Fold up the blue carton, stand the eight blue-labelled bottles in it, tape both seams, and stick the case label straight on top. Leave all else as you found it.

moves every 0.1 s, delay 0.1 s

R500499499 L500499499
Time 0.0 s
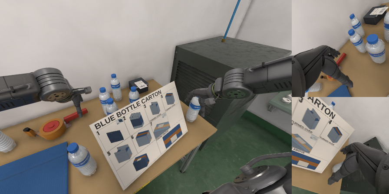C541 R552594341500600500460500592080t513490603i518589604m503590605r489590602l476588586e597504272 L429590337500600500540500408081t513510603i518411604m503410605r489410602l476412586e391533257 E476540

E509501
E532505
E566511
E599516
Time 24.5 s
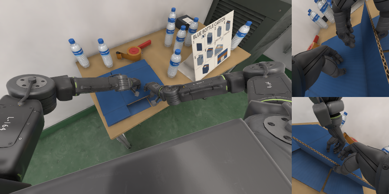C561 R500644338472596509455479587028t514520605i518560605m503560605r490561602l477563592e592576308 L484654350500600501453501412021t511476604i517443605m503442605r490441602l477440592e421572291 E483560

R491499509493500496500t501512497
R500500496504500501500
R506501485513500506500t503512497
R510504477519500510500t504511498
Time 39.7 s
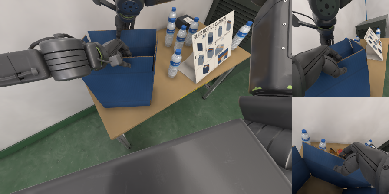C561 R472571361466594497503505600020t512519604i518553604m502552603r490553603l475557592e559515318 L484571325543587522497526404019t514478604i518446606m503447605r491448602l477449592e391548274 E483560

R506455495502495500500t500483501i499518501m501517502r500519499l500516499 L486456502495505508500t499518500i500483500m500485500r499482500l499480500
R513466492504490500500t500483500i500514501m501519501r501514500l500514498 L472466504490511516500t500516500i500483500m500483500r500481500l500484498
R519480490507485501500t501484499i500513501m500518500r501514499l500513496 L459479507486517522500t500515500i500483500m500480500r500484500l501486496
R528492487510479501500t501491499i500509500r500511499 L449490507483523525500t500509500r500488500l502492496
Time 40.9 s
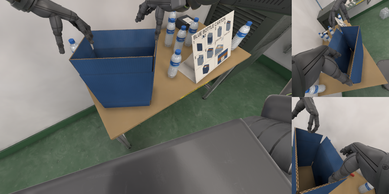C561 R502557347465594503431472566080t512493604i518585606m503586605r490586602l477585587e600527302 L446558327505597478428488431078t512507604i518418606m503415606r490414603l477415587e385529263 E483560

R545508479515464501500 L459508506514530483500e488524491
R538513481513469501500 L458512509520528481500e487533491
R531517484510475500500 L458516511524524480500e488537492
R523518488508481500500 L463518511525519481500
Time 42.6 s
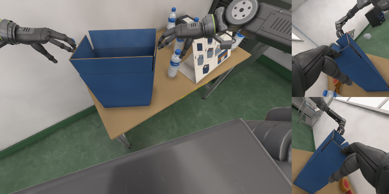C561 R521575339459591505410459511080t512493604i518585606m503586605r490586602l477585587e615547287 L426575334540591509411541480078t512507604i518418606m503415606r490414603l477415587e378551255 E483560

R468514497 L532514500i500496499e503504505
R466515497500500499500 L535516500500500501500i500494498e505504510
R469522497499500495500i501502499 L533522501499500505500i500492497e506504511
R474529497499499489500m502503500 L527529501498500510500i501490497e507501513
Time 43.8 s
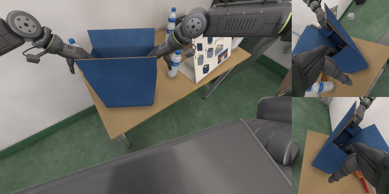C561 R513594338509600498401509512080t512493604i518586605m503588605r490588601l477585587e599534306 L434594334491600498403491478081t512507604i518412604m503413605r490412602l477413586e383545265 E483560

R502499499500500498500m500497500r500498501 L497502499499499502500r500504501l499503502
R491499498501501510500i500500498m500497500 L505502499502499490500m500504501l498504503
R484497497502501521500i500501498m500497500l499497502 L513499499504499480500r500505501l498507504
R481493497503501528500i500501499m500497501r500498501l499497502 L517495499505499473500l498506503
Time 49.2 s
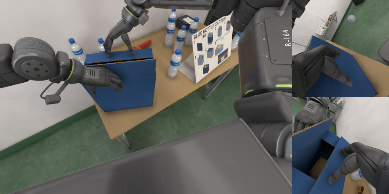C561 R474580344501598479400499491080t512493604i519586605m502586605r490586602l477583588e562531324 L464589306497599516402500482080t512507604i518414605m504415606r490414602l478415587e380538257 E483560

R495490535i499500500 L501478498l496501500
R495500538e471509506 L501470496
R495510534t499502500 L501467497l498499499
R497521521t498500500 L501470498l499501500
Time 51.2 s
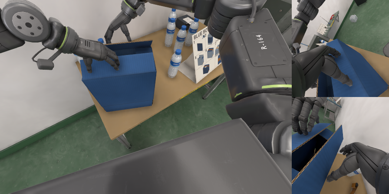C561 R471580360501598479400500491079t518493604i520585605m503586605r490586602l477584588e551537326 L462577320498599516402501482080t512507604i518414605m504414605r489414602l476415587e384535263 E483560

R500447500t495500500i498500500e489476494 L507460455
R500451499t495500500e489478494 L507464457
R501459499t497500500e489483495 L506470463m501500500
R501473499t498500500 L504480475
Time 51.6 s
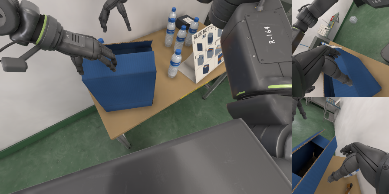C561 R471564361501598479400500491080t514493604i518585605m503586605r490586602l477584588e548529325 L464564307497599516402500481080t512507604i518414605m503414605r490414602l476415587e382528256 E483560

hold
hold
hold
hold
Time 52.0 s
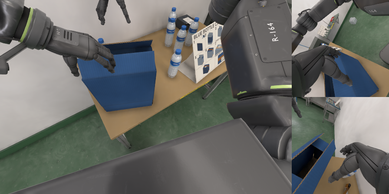C561 R471559361502598479400500491080t513493604i518585605m503586605r490586602l477584588e547526324 L464560303497599516402500481080t512507604i518414605m504414605r490414602l476415587e381526253 E483560

hold
hold
hold
L502499498
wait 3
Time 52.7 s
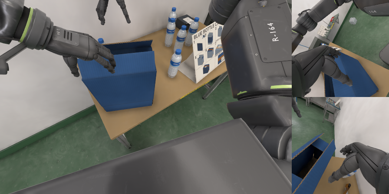C561 R471559361502598479400500491080t513493604i518585605m503586605r490586602l477584588e547526324 L464560302497599515402500481080t512507604i518414605m504414605r490414602l476415587e381525253 E483560

L501500499
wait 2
B500499503
B501495510
B503489521
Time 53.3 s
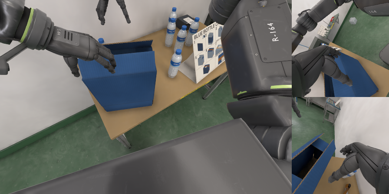C561 R471559361502598479400500491080t513493604i518585605m503586605r490586602l477584588e547526324 L465560302497599516402500481080t512507604i518414605m504414605r490414602l476415587e381525254 E483560

B505484533
B507479543
B508474553
B510470562
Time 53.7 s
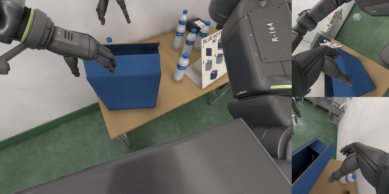C561 R471559362502598479400500491080t513493604i518585605m503586605r490586602l477584588e548526323 L465560303497599516402500481080t512507604i518414605m504414605r490414602l476415587e381525255 E483560

B511467569
R501499499 B512464574
B513462577
B513461580
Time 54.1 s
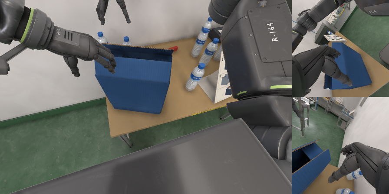C561 R471559362502598479400500491080t513493604i518585605m503586605r490586602l477584588e548526322 L465560303497599516402500481080t512507604i518414605m504414605r490414602l476415587e381526256 E483560

B513461581
B513462580
B513463576
B512465572
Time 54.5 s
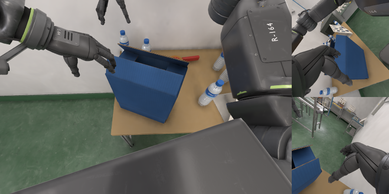C561 R471559361501598479400500491080t513493604i518585605m503586605r490586602l477584588e547526322 L464560302497599516402500481080t512507604i518414605m504414605r490414602l476415587e380526256 E483560

B511468566
B509472558
B508477549
B506481539
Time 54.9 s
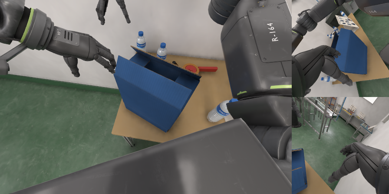C561 R471559361501598479400500491080t513493604i518585605m503586605r490586602l477584588e547526322 L464560302497599515402500481080t512507604i518414605m504414605r490414602l476415587e380525254 E483560

B504486528
B502492517
hold
hold
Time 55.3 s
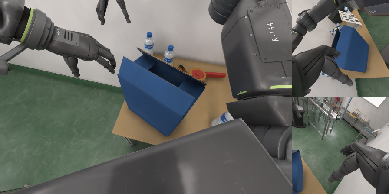C561 R471559361501598479400500491080t513493604i518585605m503586605r490586602l477584588e546526324 L465560302497599515402500481080t512507604i518414605m504414605r490414602l476415587e381525253 E483560

hold
hold
hold
R515507501500505499500t500501500i500498500m500498500r500498500l500499501
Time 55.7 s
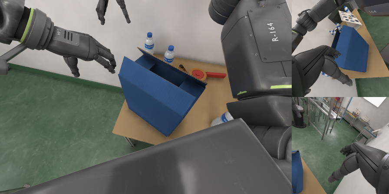C561 R471559361502598479400500491080t513493604i518585605m503586605r490586602l477584588e547526324 L465560302497599516402500481080t512507604i518414605m504414605r490414602l476415587e381525253 E483560

R529516502501511499500t500507500i500492500m500493500r500492500l500494503
R548526505501518498500t500512500i500487500m500488500r500487500l500490504
R561533506501522497500t500511500i500489500m500488500r500488500l500491503e566504490
R571538507501525497500t500504500m500495500r500494500l500497501e569505485
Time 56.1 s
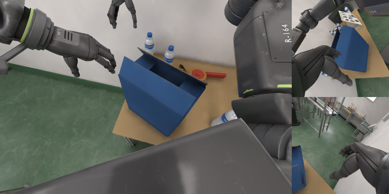C561 R481564363501598480400502505060t513502605i518575605m503576605r490575602l477576591e557527324 L465560302497599516402500481080t512507604i518414605m504414605r490414602l476415587e382525253 E483560

R574540507501527496500t500501500i500499500r500497500l500498500e567507480
R575542507501528496500t500509500i500495500m500498500e563509476
R575542507502528496500t500502500i500499500e557511474
R575542507502528496500t500504500i500497500e552511472
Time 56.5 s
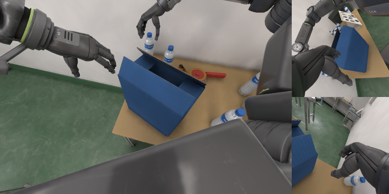C561 R505578366499598481406505535049t513509605i518569605m503572605r490571602l477573592e579529318 L464560302497599516402500481080t512507604i518414605m504414605r490414602l476415587e381525253 E483560

R574542507501527496500t500499500i500502500e548519472
R574542507501527496500t500499500e544525472
R574543508501528496500e540530472
R575542508502528495500
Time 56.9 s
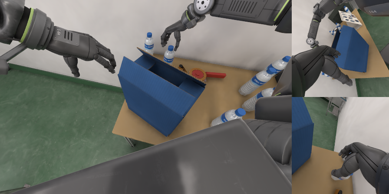C561 R529592369497599484422508562049t513509605i518570605m503571605r490571602l477573592e596534308 L464560302497599516402500481080t512507604i518414605m504414605r490414602l476415587e381526253 E483560

R575542508502528495500
R575542508502528495500
R575542508502528495500
R574542508502528495500
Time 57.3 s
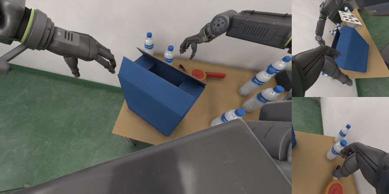C561 R554607372496599486447510584050t513508605i518571605m503571605r490571602l477573592e607543299 L464560303497599516402500481080t512507604i518414605m504414605r490414602l476415587e381526253 E483560

R575542508502528495500e513519484
R575542508501528495500
R575542508501528495500
R572540508502528495500
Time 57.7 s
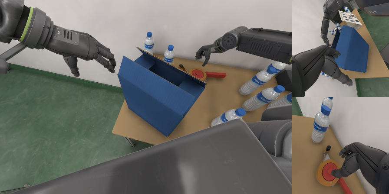C561 R579620375497599489476510597050t513508605i518571605m503571605r490571602l477573592e612549292 L464560303497599515402500481080t512507604i518414605m504414605r490414602l476415587e381525253 E483560

R568538508502526495500
R558532507502522496500
R545525505502517497500
R528515503501511497500
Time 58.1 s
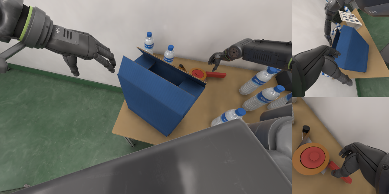C561 R600633377498600490505510599050t513508605i518571605m503571605r490571602l477573592e612552292 L464560303497599516402500481080t512507604i518414605m504414605r490414602l476415587e381525253 E483560

R513506502501506498500
hold
hold
R500499499
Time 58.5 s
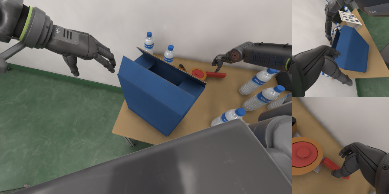C561 R605636378499600491513509599050t513508605i518571605m503571605r490571602l477573592e611553293 L464560303497599516402500481080t512507604i518414605m504414605r490414602l476415587e381525253 E483560

hold
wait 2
R498498500
R497498500
hold
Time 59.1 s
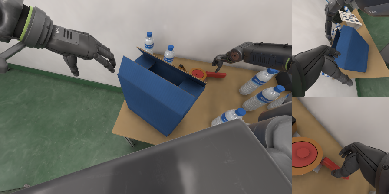C561 R605636378499600491513509599050t513508605i518571605m503571605r490571602l477573592e611553294 L464560303497599515402500481080t512507604i518414605m504414605r490414602l476415587e381525253 E483560

hold
hold
hold
R500511497500499500500
R500522496500498500500
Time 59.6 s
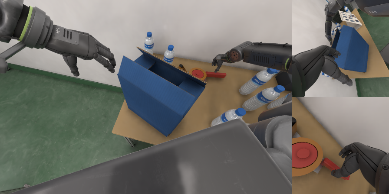C561 R605636378499600491512509599050t513508605i518571605m503571605r490571602l477573592e611553294 L464560303497599515402500481080t512507604i518414605m504414605r490414602l476415587e381525253 E483560

R500530496
R500530497
R500529498
R500527498
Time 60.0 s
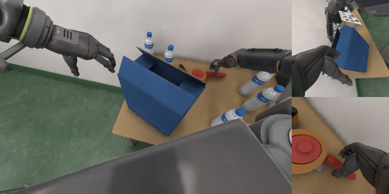C561 R605645377499600491511509599050t513508605i518571605m503571605r490571602l477573592e609555297 L464560303497599516402500481080t512507604i518414605m504414605r490414602l476415587e381525253 E483560

R499526499
R499524499e490516507
R499516499e494514503
R500508499e497509500
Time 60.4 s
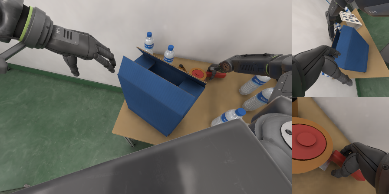C561 R605654377499600491511509599050t513508605i518571605m503571605r490571602l477573592e605560300 L464560303497599516402500481080t512507604i518414605m504414605r490414602l476415587e381525253 E483560

Re498503501
hold
hold
hold
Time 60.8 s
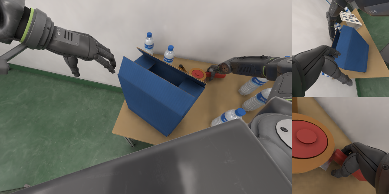C561 R605656378499600491511509599050t513508605i518571605m503570605r490571602l477573592e605562301 L464560303497599516402500481080t512507604i518414605m504414605r490414602l476415587e381526254 E483560

hold
R499500498t500504499i500494500m500495500r500495500l500495500
R499501498
R499500498t500505500m500495500r500495500l500495500
R499499499500499500500t500505500i500495500m500495500r500495500l500495500
Rm500495500r500495500l500495500
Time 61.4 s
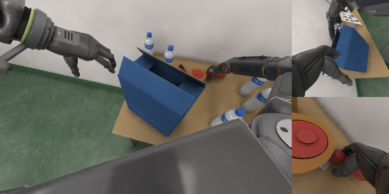C561 R605656377499600492511508599041t513512604i518567605m503566605r490566602l477568592e605562301 L464560303497599516402500481080t512507604i518414605m504414605r490414602l476415587e381526254 E483560

R500499499t500504500i500495500m500495500r500495500l500495500
Rt500503500i500495500m500495500r500495500l500495500
Rt500504500m500495500r500496500l500495500
Rt500504500i500496500m500495500r500496500l500495500
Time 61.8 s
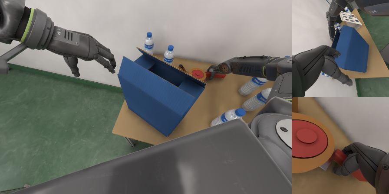C561 R605656377499600492510509599030t513517604i518561605m503559605r490560602l477561592e605563300 L464560303497599515402500481080t512507604i518414605m504414605r490414602l476415587e381526253 E483560

Rt500504500i500496500m500495500r499500500l500495500
Rt500504500i500496500m500495500r500501500l500495500
R498497498t500504500i500496500m500497500l500495500
R497489498t500504500i500496500m500501500l500495500
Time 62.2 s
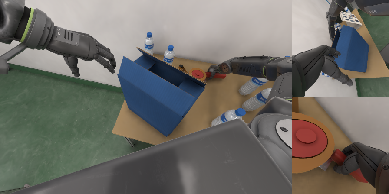C561 R605656377499600491510509599020t513522604i518556605m503554605r489558602l477555592e605563300 L464560303497599515402500481080t512507604i518414605m504414605r490414602l476415587e381526253 E483560

R496479499t500504500i500495500l500495500
R494471500t500506498i500497499m500497499r500499500l500499500
R493468500t502521492i499491496m500493497r500498499l500499500
R493467499t504534484i499485493m500489496r500496499l500498500
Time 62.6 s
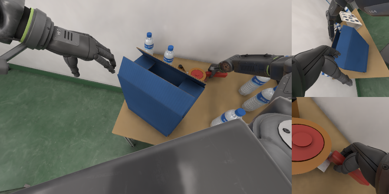C561 R605651377499600491510509599018t513523605i518553606m503554605r490559602l477550592e607560298 L464560303497599515402500481080t512507604i518414605m504414605r490414602l476415587e381526253 E483560

R494466499t504535482i499483493r500496499l501497499
R494467499t503528486i500482493m500494498l501494498
R494470500t503525487i500481493r500497500
R495479499i499480492l500498500
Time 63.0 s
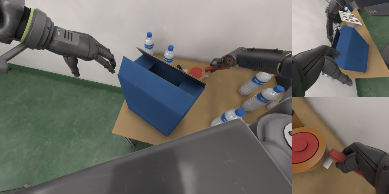C561 R603641378499600492510508599001t513534602i518551604m503543601r490554601l477549591e610556294 L464560303497599515402500481080t512507604i518414605m504414605r490414602l476415587e381526253 E483560

R496487499r500498500
Rr500498500l500498500
hold
R499497499t505524487m500499500r500498500l501497499
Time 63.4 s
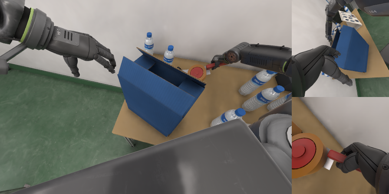C561 R602636378500600492510508599000t512534602i517551604m503541601r490552601l477549591e611555293 L464560303497599515402500481080t512507604i518414605m504414605r490414602l476415587e381526253 E483560

hold
Ri500485494m501490492r501487493l505489495
Rm501488490r501487493l505489495
Rm500488490r501487492l505489494
Rm499489490r501489491l504490493
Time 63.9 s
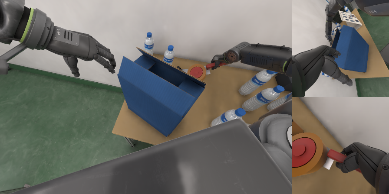C561 R602636378499600492510508599000t514534602i518551604m504538598r491540596l480541588e611555293 L464560303497599515402500481080t512507604i518414605m504414605r490414602l476415587e381526253 E483560

Ri499486494m499489490r502489490l504490493
Rt502524487r501490490l503491492
Rr500491490l503492492
Rt501524487r499491489l504494494
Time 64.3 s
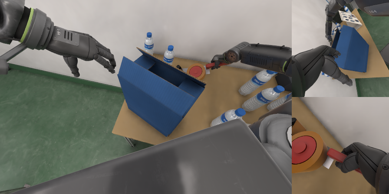C561 R602636378500600492510508599000t515534601i517549603m504535596r492530589l482533583e611555293 L464560303497599515402500481080t512507604i518414605m504414605r490414602l476415587e381526253 E483560

hold
hold
R499497498500500502500
R499499498
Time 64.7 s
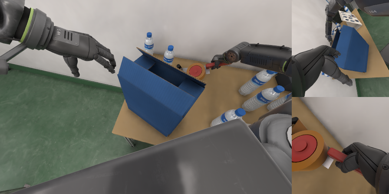C561 R602636378500600491510509599000t515534601i517548602m504534595r491529587l482532581e611555293 L464560302497599515402500481080t512507604i518414605m504414605r490414602l476415587e381526253 E483560

R501507497498498501500
R502516497495496500500
R504523496493495499500
R504527496493494498500
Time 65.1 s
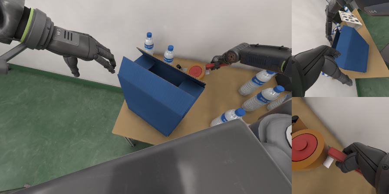C561 R602639377500599489508511599000t515536600i517548602m504533594r491528586l482531581e610556294 L464560303497599516402500481080t512507604i518414605m504414605r490414602l476415587e381526253 E483560

R505529496492494497500i500488495m499495495l504496495
R505529496492494497500t500516491i500487494m499496496r500497496l504496495
R505528496492494497500i500486493m499495493r499498497l505496495
R505527496493494497500t501512493m498494493r499498497
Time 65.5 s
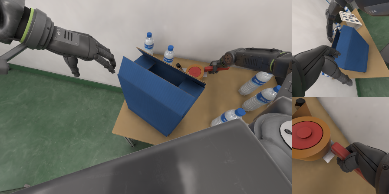C561 R604648376502598481502519598000t514543598i518548602m503528589r491523580l483529579e606560299 L464560303497599516402500481080t512507604i518414605m504414605r490414602l476415587e381526253 E483560

R503519497i498486493m498494492
Rt501512494i496486493m498494492r499495492l506497495
R500504498
hold
